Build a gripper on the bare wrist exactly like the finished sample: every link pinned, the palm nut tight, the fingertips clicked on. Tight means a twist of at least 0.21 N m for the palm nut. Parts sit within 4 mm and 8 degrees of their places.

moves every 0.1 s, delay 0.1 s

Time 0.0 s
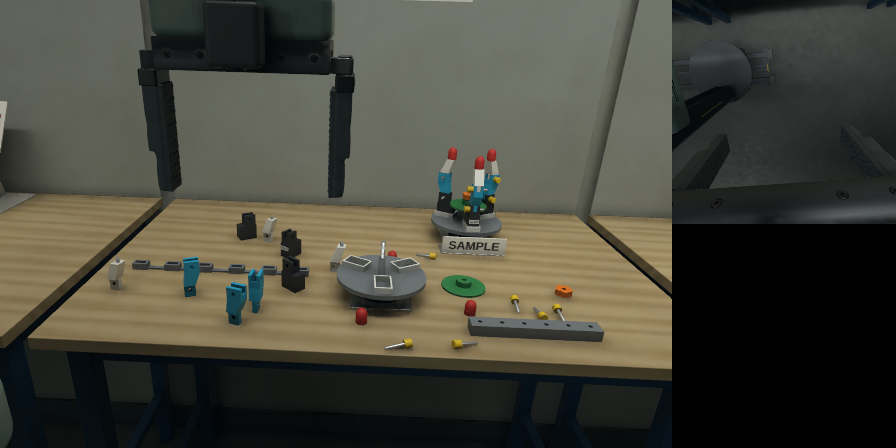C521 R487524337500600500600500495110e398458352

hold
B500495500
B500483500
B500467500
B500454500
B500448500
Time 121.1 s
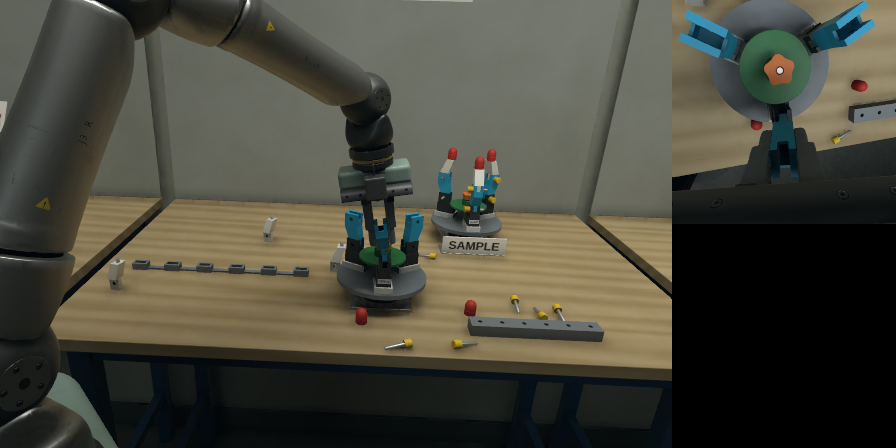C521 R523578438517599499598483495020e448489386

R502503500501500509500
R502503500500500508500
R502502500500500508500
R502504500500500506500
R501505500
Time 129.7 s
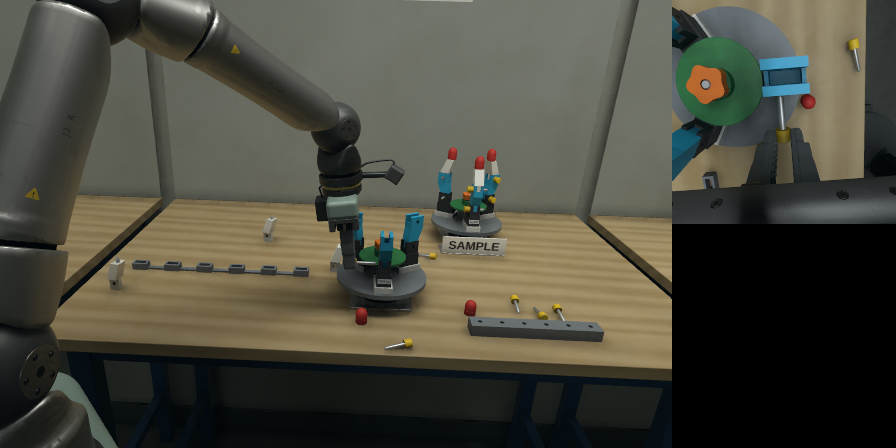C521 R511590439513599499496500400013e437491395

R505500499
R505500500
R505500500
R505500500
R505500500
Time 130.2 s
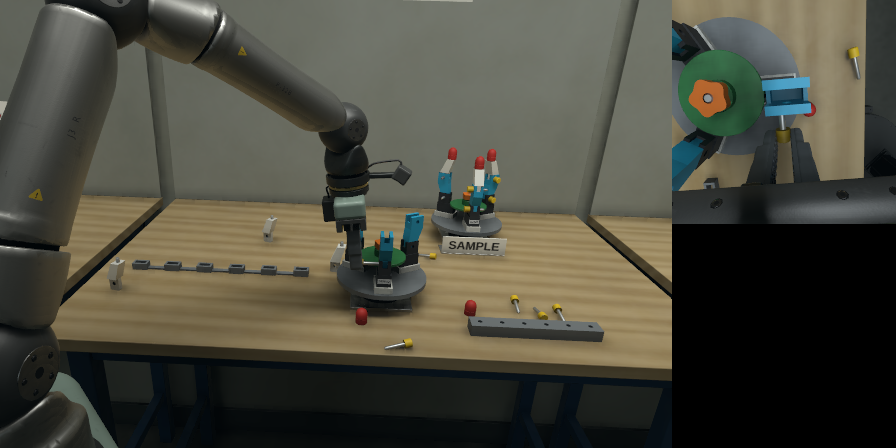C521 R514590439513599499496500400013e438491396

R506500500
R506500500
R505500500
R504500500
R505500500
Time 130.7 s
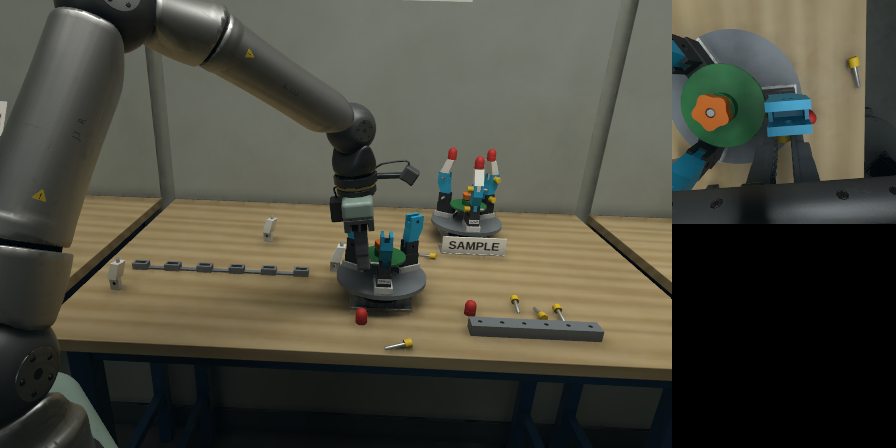C521 R517590439513599499496500400013e440492397

R505500500
R505500500
R505500500
R504500500
R502500500
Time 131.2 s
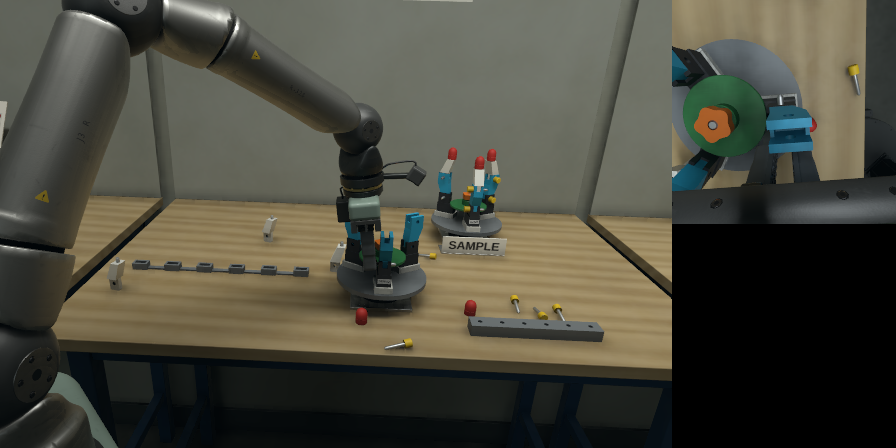C521 R519590439513599499496500400013e442493397

hold
hold
R500500500500500500510
R500500500500500500509
hold
hold
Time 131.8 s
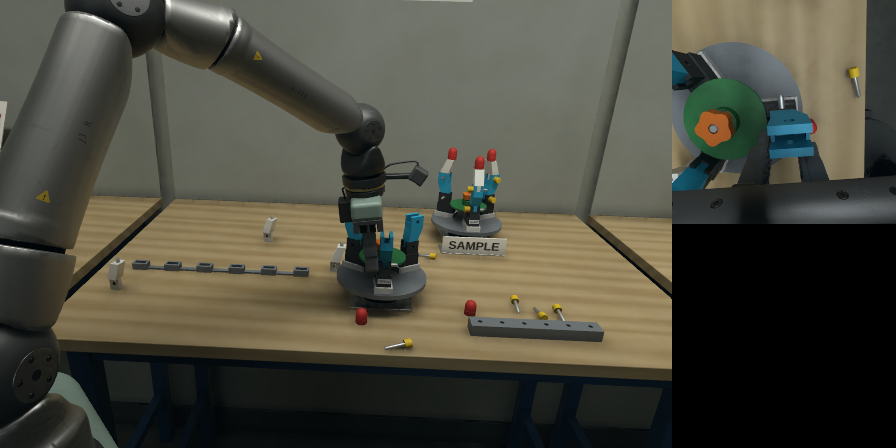C521 R520590439513599499496500400022e442493397

hold
hold
R497498500
R495495500
R495493500
R497491500e494498498
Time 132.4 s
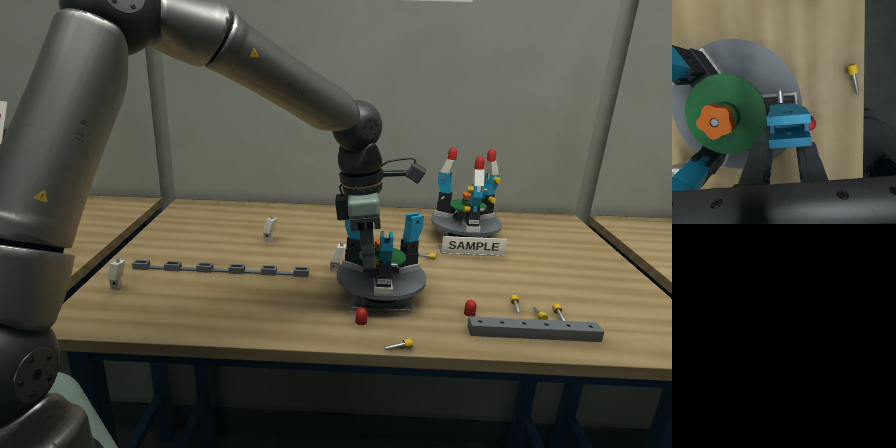C521 R518588439513599499496500400022e440492396

R498481500
R500470500
R502464497500499500500
R504466493500498501512
R512476482500494503500
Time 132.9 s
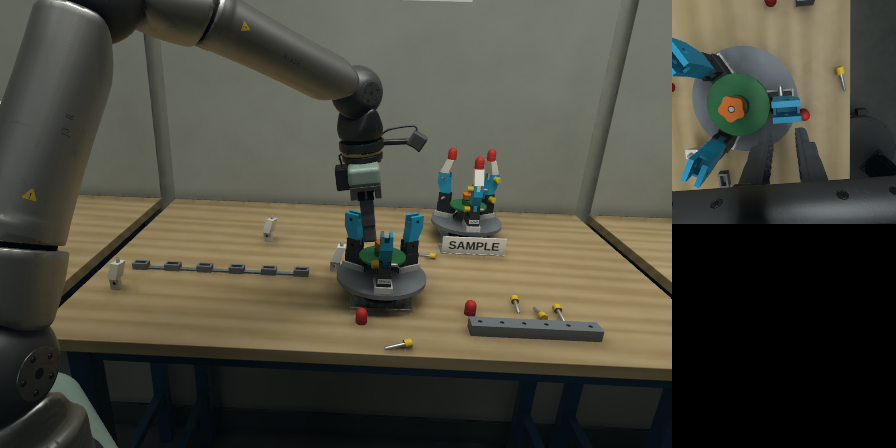C521 R518573438513599500497500400030e438489391

R522490469500489505500
R528507459499486506500
R530519455499485507500
R525532462499487506500
R519540473499490504500
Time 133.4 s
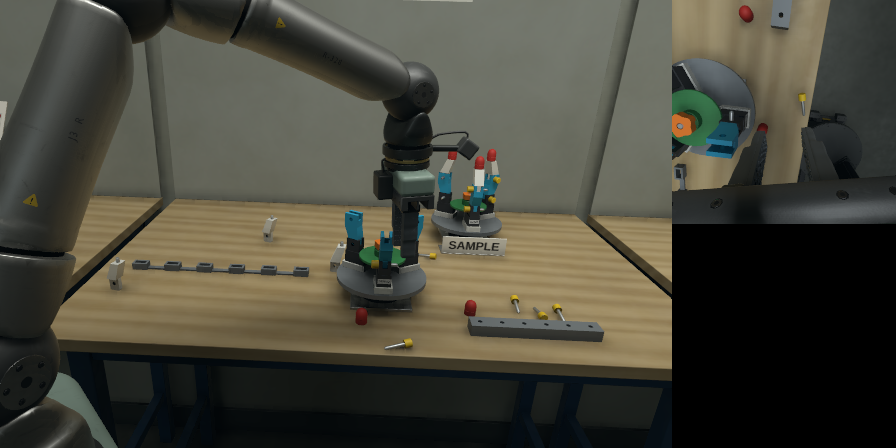C521 R532578417502600501521500402034e451490386

R509543486e517513512
R503543495500498500500e512513514
R500541499
R500536500500500500500
R500523500
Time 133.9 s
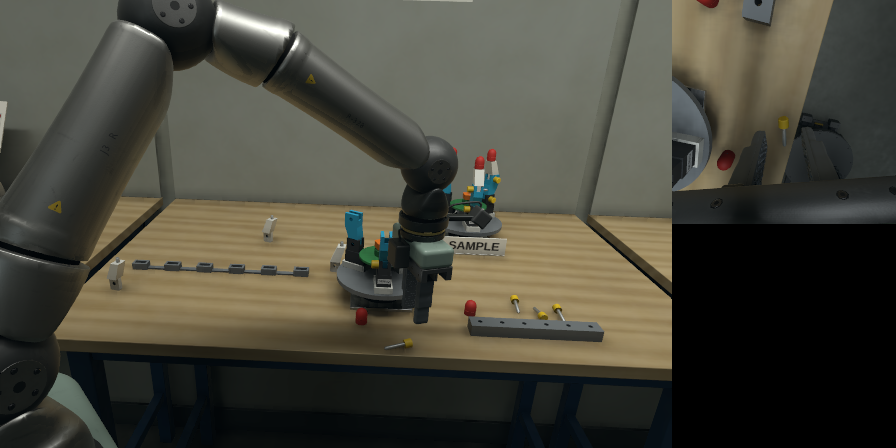C521 R534601413500600500527500404034e459497393

R500512500
R500504500
hold
hold
R500503500500502500500
R500507501500503500500
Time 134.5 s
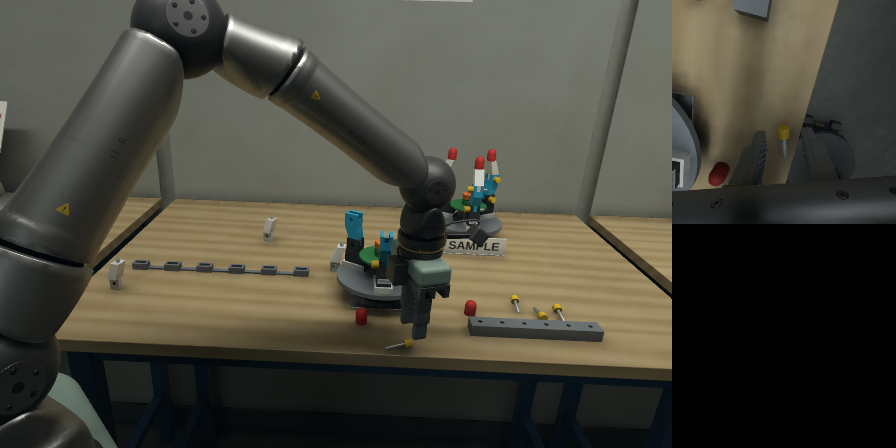C521 R534604413500600500526500404034e460498394

R500513501500503500500
R500517500500503500500
R500514500
R500508500
R499504500
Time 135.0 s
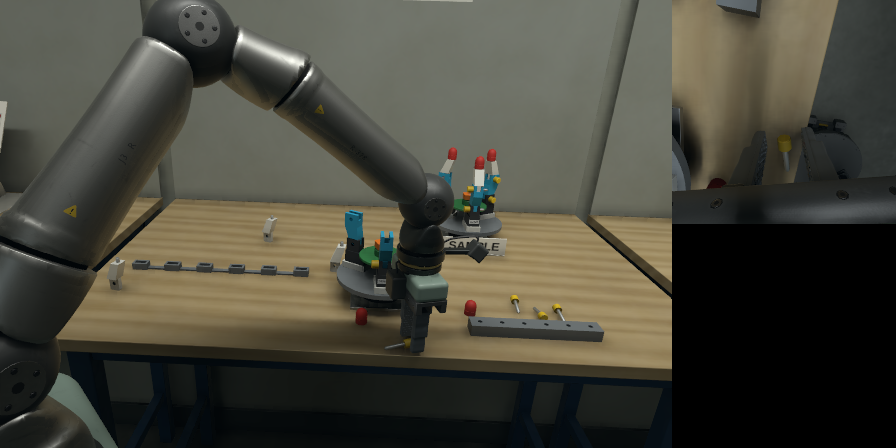C521 R534611414500600500522500402034e462501396

hold
R500500500
hold
R500500500500500500466
hold
hold
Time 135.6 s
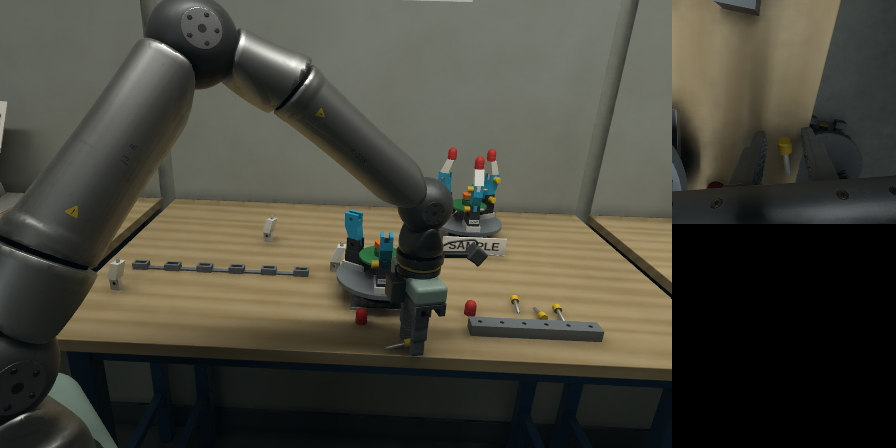C521 R534611414500600500522500402013e462501396

hold
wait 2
R500497500
R501491502500502500500
R502479507500508501500
R504467514500516502500
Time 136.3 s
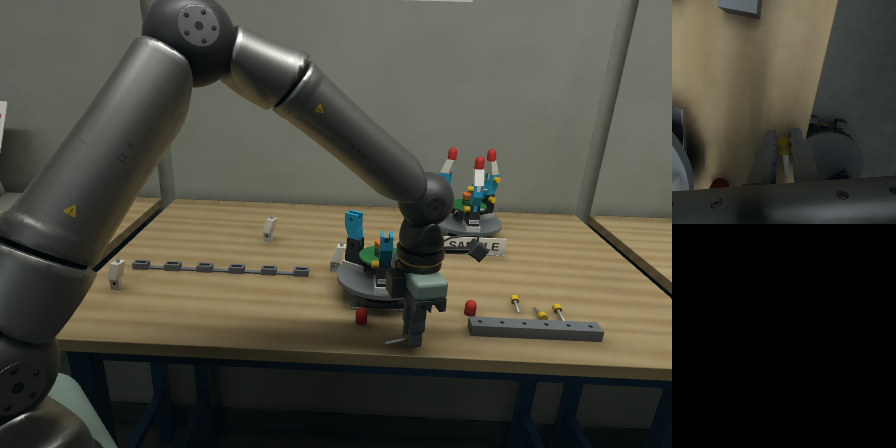C521 R535607415499600500516500401013e461500395

R507458522500526503500
R509457529500534503500
R510464533501537504500
R510474534501538504500e505516518
R511487534502539504500e508520520
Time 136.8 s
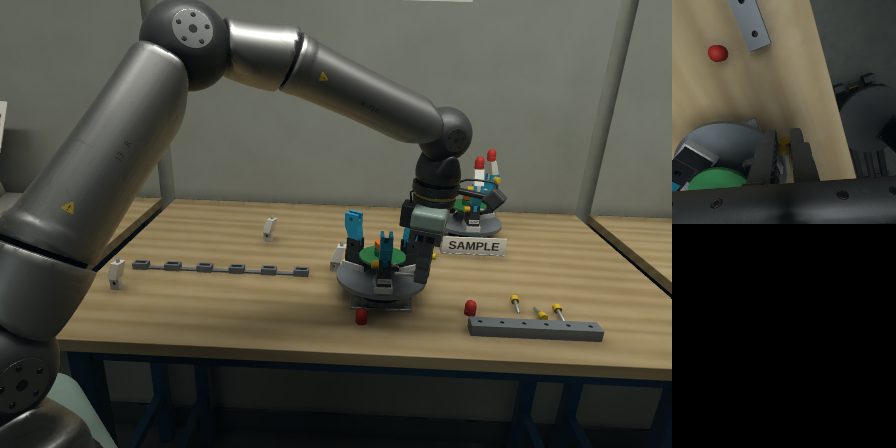C521 R540586430494600503455500410013e460504402

R510499535503538503500
R511508532503535502500
R509512527502530502500
R506510518502521501500
R503506509502511500500
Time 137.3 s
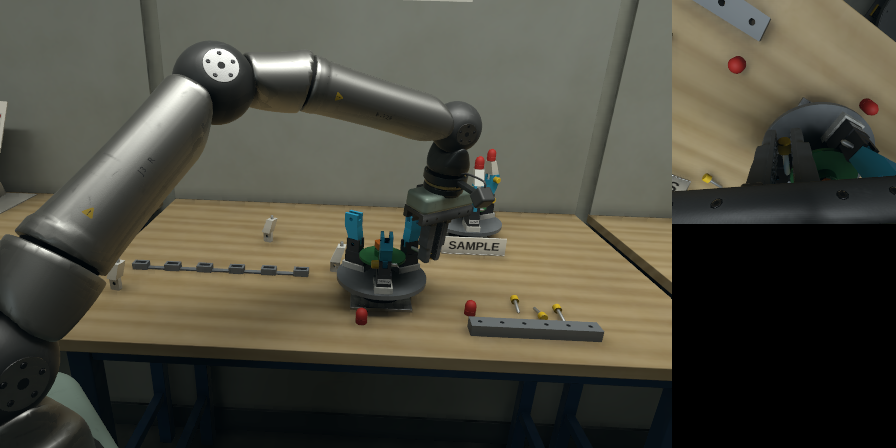C521 R545589446494599511412500452013e465514409

R501503504501504500500
hold
R500500500500500500500
hold
hold
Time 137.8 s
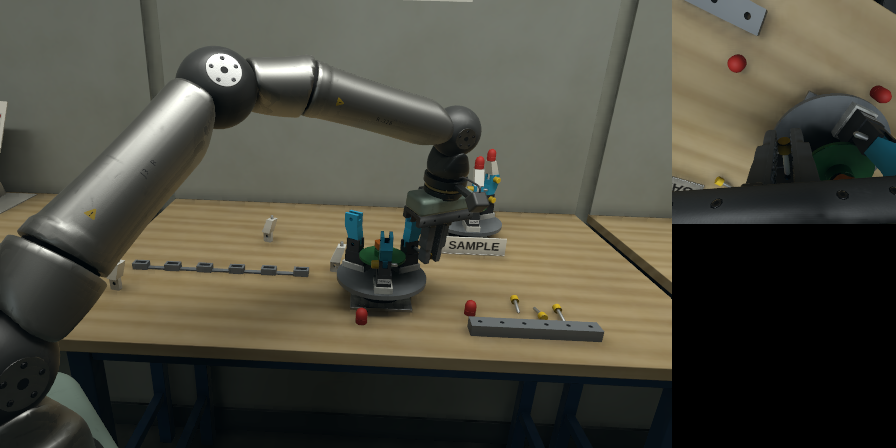C521 R545590447494599512411500454013e465514410

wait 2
R499501502
R498501503
R498500504
R498499504
R497500505
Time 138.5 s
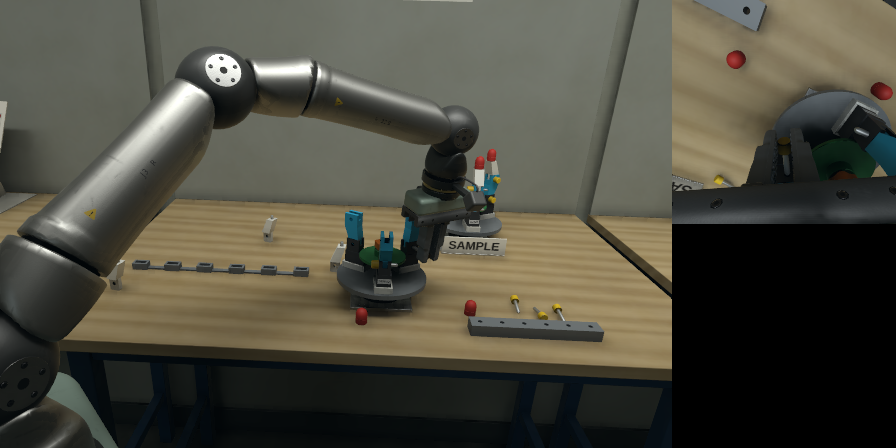C521 R544590448494599512411500454013e465515410

R497500505
R498500505
R498500504
R498500504
R497500505
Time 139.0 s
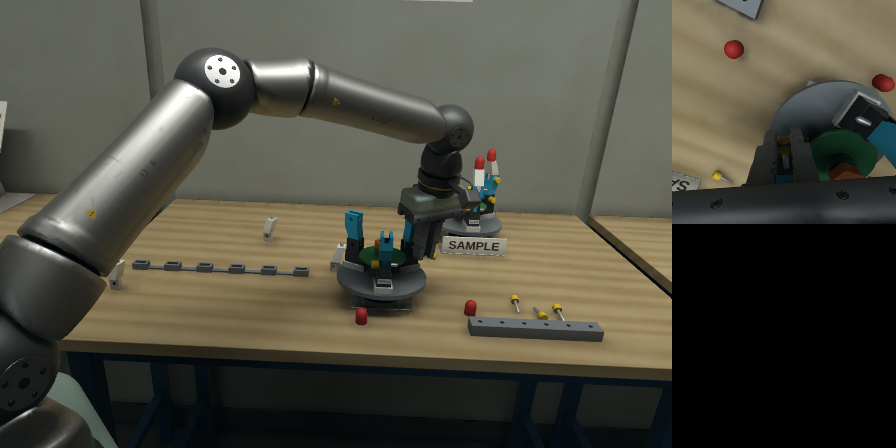C521 R543590451494599512411500454013e464515411

R497500505
R498500504
R498500504
R498500504
R497500505
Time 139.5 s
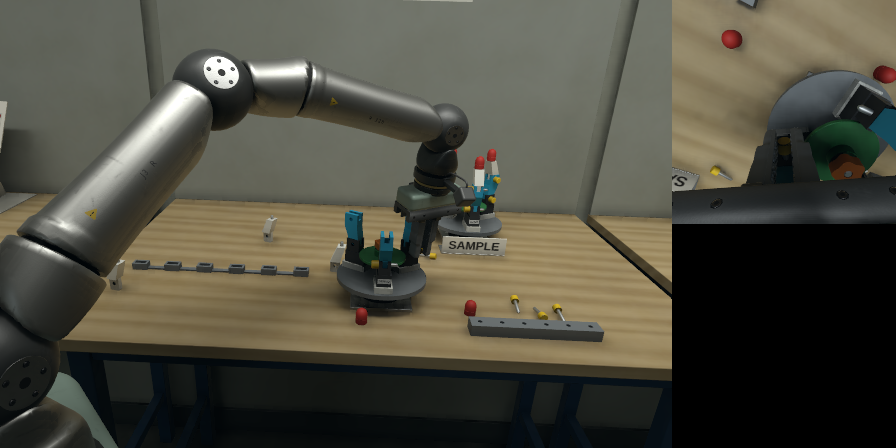C521 R542590453494599512411500454013e463516412

R497500505
R498500505
R499500503
hold
hold
R499499501500500500510
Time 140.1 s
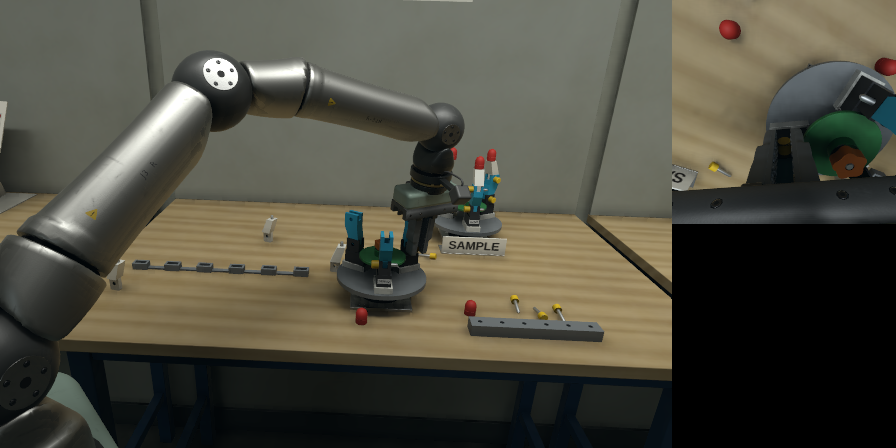C521 R541590455494599512411500454013e463516412

R499499501500500500509
R500500500
hold
hold
hold
R501498498
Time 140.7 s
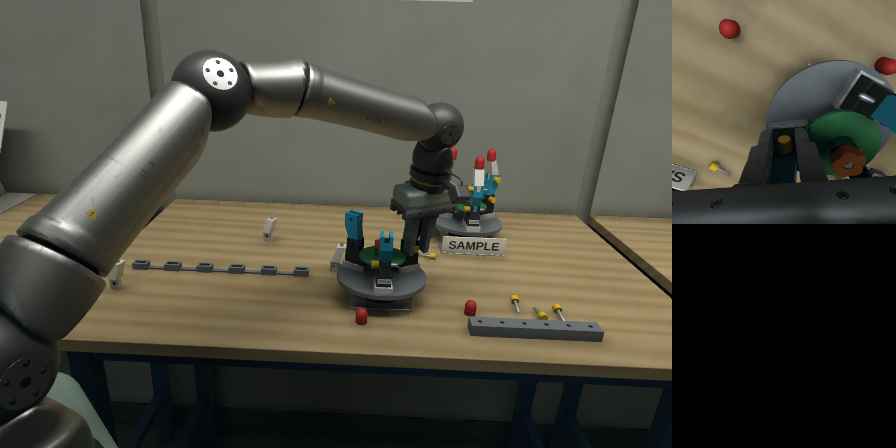C521 R541590455494599512411500454022e463516412

R502496496
R503494495
R502491497
R501481498
R500471499
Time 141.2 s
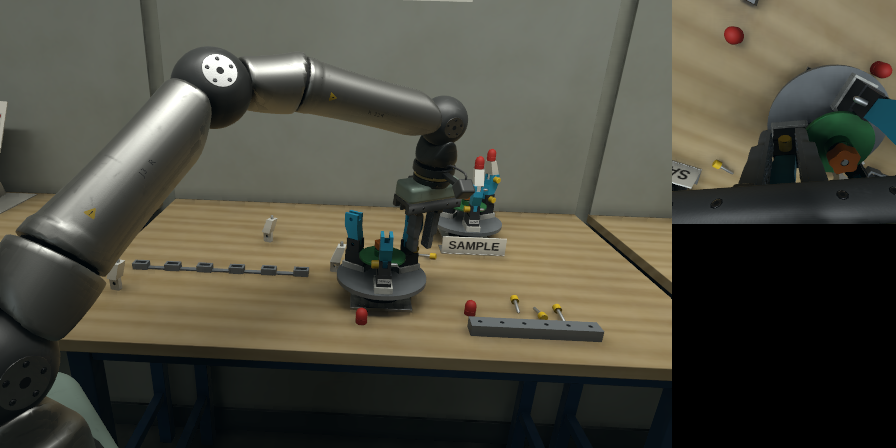C521 R542585454494599512411500454022e463514411

R501462502
R502459506500498498497
R507470517499492494500
R512485531499486491500
R518508544500480487500e512530517
